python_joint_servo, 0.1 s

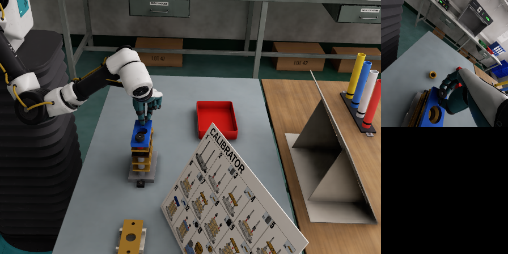R joints 29 26 97 66 -109 -59, 477 -267 964, 0 1 -100, 16 99 1, 17, tips 14 30 124, 24 64 126, 3 59 124, -10 43 56, -22 42 51. Torso joints 400. Base. Camera 593 -1308 1683, 2 81 -58, 100 -1 3
arm.servo_j([0.505, 0.451, 1.689, 1.158, -1.910, -1.027])
arm.gripper.move(0.017)
arm.move_thumb(0.014, 0.030, 0.124)
arm.move_index(0.024, 0.064, 0.126)
arm.move_middle(0.003, 0.059, 0.124)
arm.move_ring(-0.010, 0.043, 0.056)
arm.move_little(-0.022, 0.042, 0.051)
torso.move(0.400)
base.move(0.000, 0.000, 0.000)

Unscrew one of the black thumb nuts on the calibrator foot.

arm.servo_j([0.460, 0.470, 1.752, 1.141, -1.846, -0.918])
arm.gripper.move(0.012)
arm.move_index(0.024, 0.065, 0.126)
arm.move_middle(0.003, 0.060, 0.124)
